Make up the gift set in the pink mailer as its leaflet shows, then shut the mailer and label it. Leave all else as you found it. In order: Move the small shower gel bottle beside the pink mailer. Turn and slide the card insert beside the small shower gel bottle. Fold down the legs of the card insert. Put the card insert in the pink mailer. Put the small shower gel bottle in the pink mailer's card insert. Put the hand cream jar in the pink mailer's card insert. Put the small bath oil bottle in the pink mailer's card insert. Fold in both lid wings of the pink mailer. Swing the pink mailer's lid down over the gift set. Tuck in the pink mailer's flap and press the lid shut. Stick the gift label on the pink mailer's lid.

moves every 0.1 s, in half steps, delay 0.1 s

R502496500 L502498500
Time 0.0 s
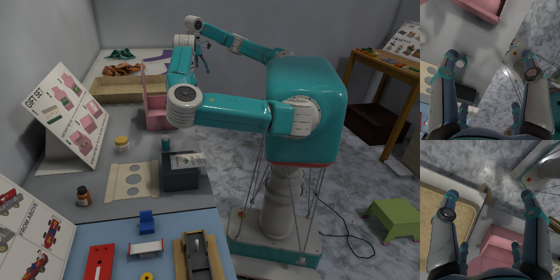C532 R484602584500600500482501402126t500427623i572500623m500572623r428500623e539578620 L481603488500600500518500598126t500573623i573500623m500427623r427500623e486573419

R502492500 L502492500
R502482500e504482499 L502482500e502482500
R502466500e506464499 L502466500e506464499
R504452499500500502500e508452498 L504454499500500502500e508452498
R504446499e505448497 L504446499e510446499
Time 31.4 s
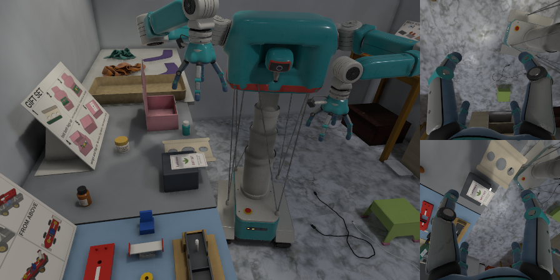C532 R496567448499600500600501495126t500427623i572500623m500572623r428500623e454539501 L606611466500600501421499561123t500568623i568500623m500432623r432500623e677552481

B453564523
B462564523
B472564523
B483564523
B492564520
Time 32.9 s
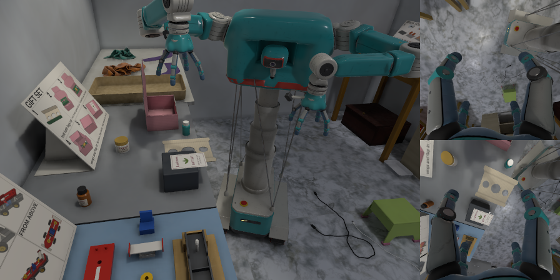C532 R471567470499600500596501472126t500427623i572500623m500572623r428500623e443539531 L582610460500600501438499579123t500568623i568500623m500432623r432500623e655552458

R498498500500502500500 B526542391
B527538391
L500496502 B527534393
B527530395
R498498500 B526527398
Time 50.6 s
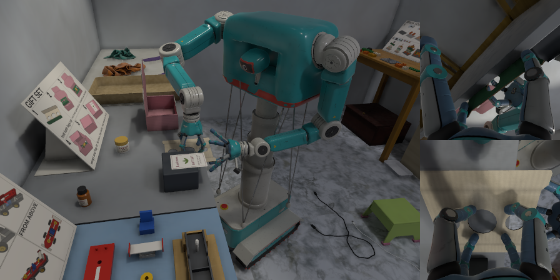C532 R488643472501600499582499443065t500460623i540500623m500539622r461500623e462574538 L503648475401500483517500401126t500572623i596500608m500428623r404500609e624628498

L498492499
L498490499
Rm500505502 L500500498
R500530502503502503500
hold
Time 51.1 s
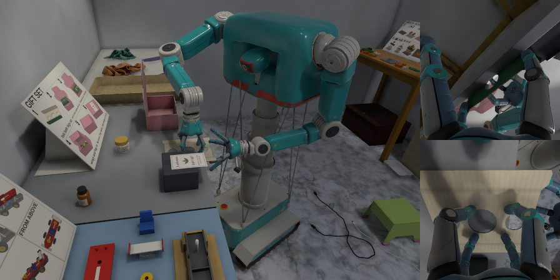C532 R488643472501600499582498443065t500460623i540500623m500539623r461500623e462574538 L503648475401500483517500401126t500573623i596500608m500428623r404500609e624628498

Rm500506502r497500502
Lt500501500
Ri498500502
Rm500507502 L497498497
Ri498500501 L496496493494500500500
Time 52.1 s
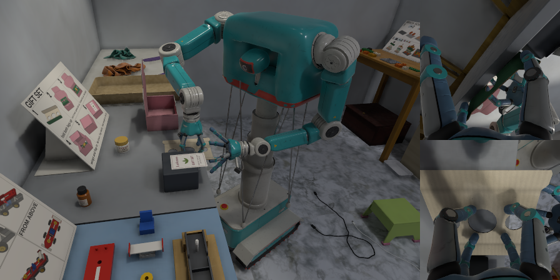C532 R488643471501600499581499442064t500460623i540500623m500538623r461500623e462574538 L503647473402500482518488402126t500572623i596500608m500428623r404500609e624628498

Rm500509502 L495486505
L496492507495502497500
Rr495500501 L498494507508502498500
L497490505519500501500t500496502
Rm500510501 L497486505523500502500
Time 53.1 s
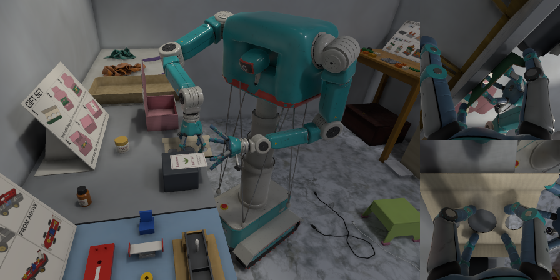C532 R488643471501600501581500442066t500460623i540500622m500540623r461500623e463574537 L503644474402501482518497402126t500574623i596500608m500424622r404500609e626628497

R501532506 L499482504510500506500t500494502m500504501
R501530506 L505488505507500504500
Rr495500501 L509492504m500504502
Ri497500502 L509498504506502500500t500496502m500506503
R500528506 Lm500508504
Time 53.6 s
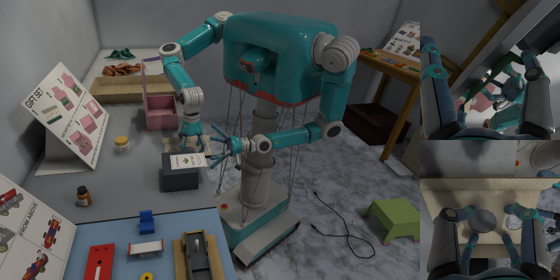C532 R488643471501600499581499442067t500460623i540500623m500541623r460500623e463574538 L505643475402499483517498402126t500572623i596500608m500423621r404500609e627628497

R500530506m500507502r495500501 L502502500m500509504
Lm500509504
Lm500510504
hold
Rm500506501 Lm500511504
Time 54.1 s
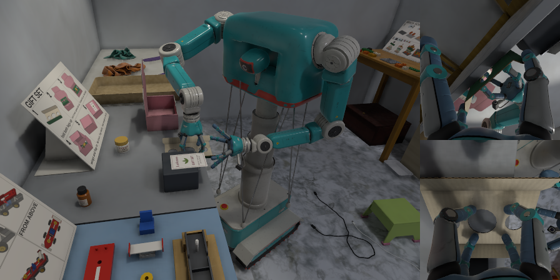C532 R488643471501600499581499442067t500460623i540500623m500541623r460500623e462574538 L505644475401499483517499401126t500573623i596500608m500424622r404500609e627628497

hold
L501498498502500500500m500511504
Lt500494502m500512504
Ri498500501m500505502 Lt500485504i497500502m500523506r502500502
Rr494500501 Lt500476505i495500504m500537506r505500504
Lt500473505i495500504m500541505r506500505
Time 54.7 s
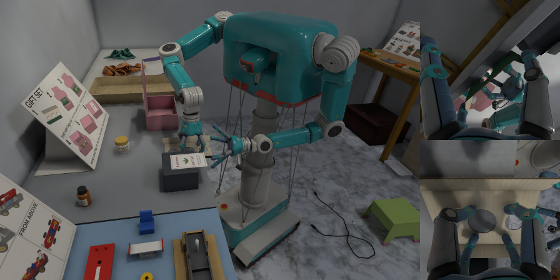C532 R488643471501600499581499442067t500460623i540500623m500541623r460500623e462574538 L505644475402499483517500402124t500568625i594500611m500430624r406500610e627628498

Lt500476503i495500504m500539503r505500504
Rm500504502 Lt500479501i495500504r505500504
Rm500504501 Lt500481500i494500504m500530499r505500504
Lt500482499i494500504m500529498r506500504
Rm500503501 Lt500482498i494500504m500530497r503500502
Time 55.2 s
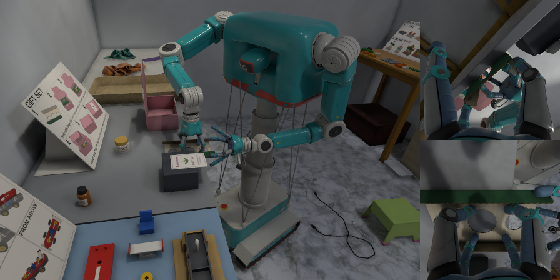C532 R488643471501600499581498442067t500460623i540500623m500541623r460500623e462574538 L505643475401499483517500401099t500556626i587500616m500444627r413500616e627628497

Lt500481498i494500503m500532496r502500501
Ri498500500 Lt500483498i494500503m500529496r502500501
L500504498t500489499i495500503m500520498r503500502
Rm500502501 Lt500494500i495500503m500513500r504500502
Lt500498500i496500502m500507500
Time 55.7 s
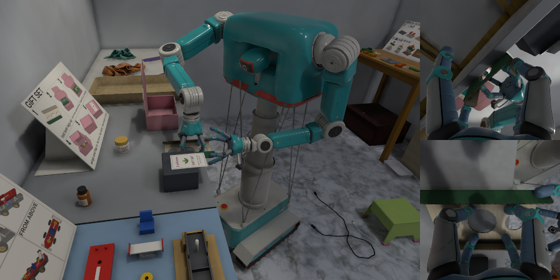C532 R488643471501600499581498442067t500460623i540500623m500541623r460500623e462574538 L505643475401499483517500401099t500556624i578500621m500443625r418500619e627628497

Ri498500501 Lt500499500i499500500m500503500r501500501
R500530506 Lt500501500i502500499m500501500r501500500
Rm500501502 Lt500501500i505500497m500501500r498500498
Lt500497500i507500496m500504500r495500497
Lt500491501m500512501r496500498
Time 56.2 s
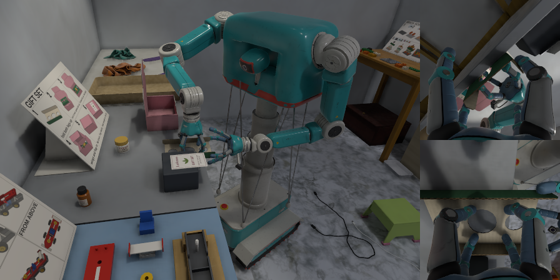C532 R488643471501600498581498442067t500460623i540500623m500541623r460500623e462574538 L505643475402499483517500401111t500562624i580500620m500437623r418500619e627628497

Lt500483501i502500499m500524501r500500499
Rm500500502 Lt500476501i498500501m500534500r501500500
Lt500479500i496500502r503500501
Lt500484500i495500503m500526500r505500503
R499524504i498500502 Lt500490500i496500502m500518500
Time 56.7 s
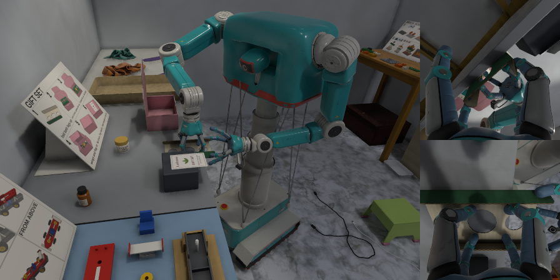C532 R488643471501600498581498442067t500460623i540500623m500541623r460500623e462575538 L505643475402499483517500401098t500555625i579500620m500444624r419500619e627628497

R499500504m500499502 Lt500494500i496500502m500512500r505500503
R500470506r495500501 Lt500497500m500507500
R500432508501502504500 Lt500499500i499500500m500504500
R497404511499506502500i501500499m500499499r501500500 Lt500501500i503500499m500502500r498500499
R495398520496512501500m500499498r504500499 Li506500497m500501500r494500497
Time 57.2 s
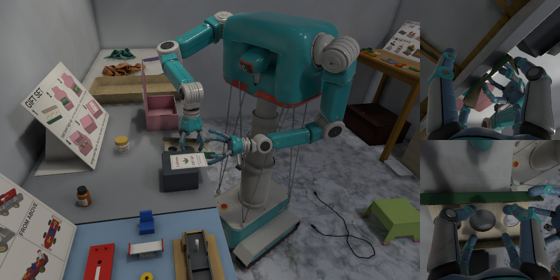C532 R488634473500600499581500441066t500460623i538500625m500540625r455500624e459568539 L505644474402500483517500402105t500559624i576500622m500441623r424500622e627628497

R494410524496514501500 Li508500496r492500496
R496446516498510500500r503500499 Lt500493501i505500497m500508502r495500497
Rr502500500 Lt500488501i499500500m500516502r499500499e499498511
R500496500500500500500 Lt500485501i496500502m500521502
Lt500482500i495500503m500527500r504500502e496496517
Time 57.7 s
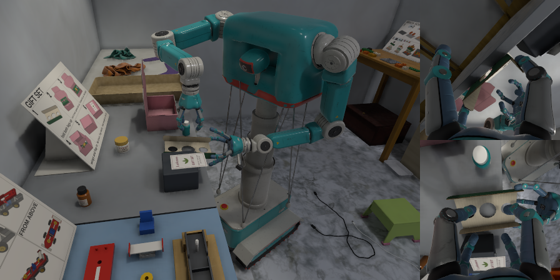C532 R486619476499600497576499435065t500460623i539500624m500539623r460500623e455563543 L505644474401500483517500401106t500559624i581500619m500440624r418500619e627627498

Lt500483500i496500502m500526500r505500502e495496522
Lt500486500i497500502m500521500r505500502e493496522
R501488504500502500500 L498490500501500496500t500494501i497500501m500510501r504500502
R497460513498506500500 L496472499502500485500t500497500m500504500
R495436520496512501500 L493454498504500476500t500499500i499500500m500501500r501500501e519514340
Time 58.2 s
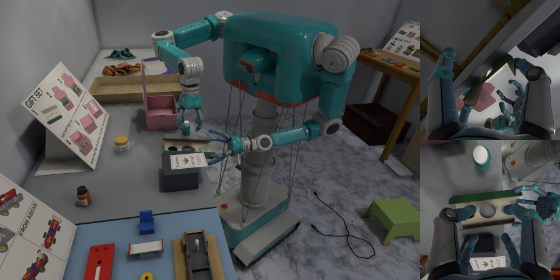C532 R486617477499600497575499434065t500460623i539500624m500539623r460500623e454561544 L504643474402503483517500402093t500554625i576500622m500448624r423500621e628628495

R493432529494514501500 L493442496505498472500t500501499i504500498m500499499r497500499e490506308
R489440538494514501500 L492438494506498466500t500501500i507500497m500499500r494500497e454494330
R486450549496514501500 L491436496507500457500t500501500i509500495m500499500r492500495e427490378
R480466567494516500500e467480564 L485428498508500450500i509500495m500499500r491500495e395490413
R474484585494516500500 L479422497509500446500t500500499i508500495r492500495
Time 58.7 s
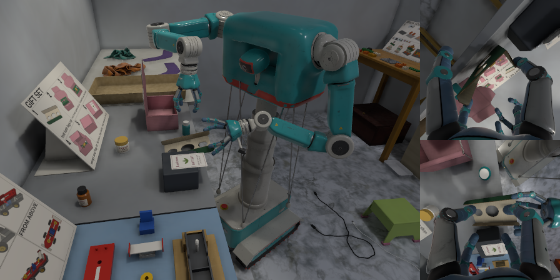C532 R483602487497600492566496425065t500460623i539500624m500539623r460500623e446554555 L502628473407534483518501402104t500559624i583500618m500441623r418500618e614627457

R471496596494518500500 L470418497508500444500t500499500i507500496m500501500r493500495
R470498599494518500500 L468416496510500442500t500497500m500503500
R471496594494516500500 L468420496510500442500i501500499m500504501r498500499
R472496594496516499500 L468422498511498446500t500497500i501500499e333426502
R480496573496514499500 L477436500516490459500t500498500m500503500e376400445
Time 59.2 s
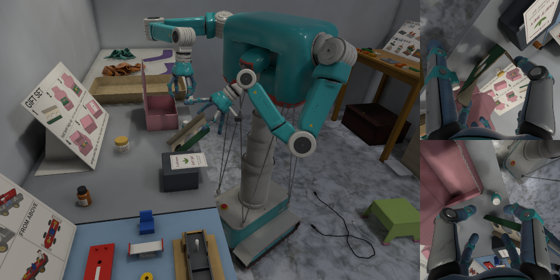C532 R475601512496599486553490416065t500460623i539500624m500539623r460500623e440553584 L495608473436576489517501402106t500559623i590500614m500439623r409500613e570616452

R487496553498510500500 L489450499520478472500t500499500i501500499r499500499e420388407
R492496533498506500500 L497462495522468480500t500501500m500500501r497500498e450400420
R496498517 L500468498527460485500t500504500i505500496m500496500r495500495e467426451
L502470501529454491500m500497500e479446466
R503496497 L502508501489516505500e512526514
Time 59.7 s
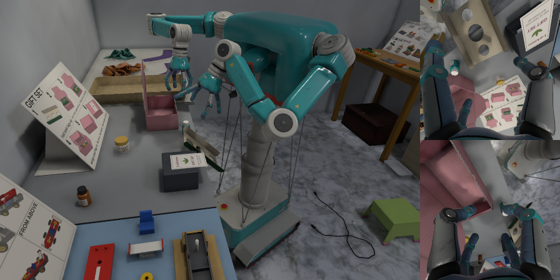C532 R471602522495599484547488413065t500460623i539500624m500539623r460500623e440552594 L493596473457590494547516413109t500561623i595500609m500439623r406500610e556593435

hold
hold
hold
R500498500
hold
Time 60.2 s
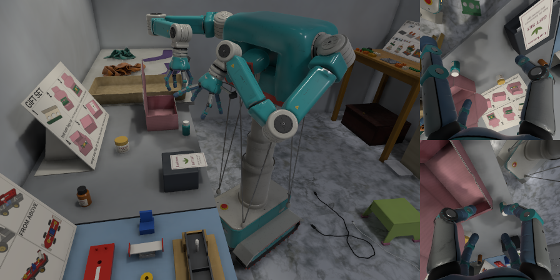C532 R471601522495599484547488413065t500460623i539500624m500539623r460500623e440552594 L493599473453588492532509406110t500562623i596500608m500439623r404500608e558598438

hold
B499500499
B494500493
B486500481
B477500468
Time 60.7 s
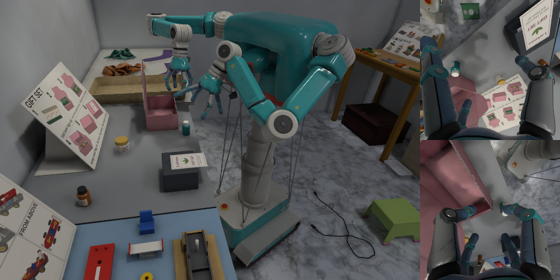C532 R473602525495599484546488412065t500460623i539500624m500539623r460500623e443552598 L493599475453588493531509405110t500562623i596500608m500439623r404500608e558598440

L503496505 B468500455
R503496503 B460500442
L500498502500502500500 B454499431
R503498503 B449499422
B445499410
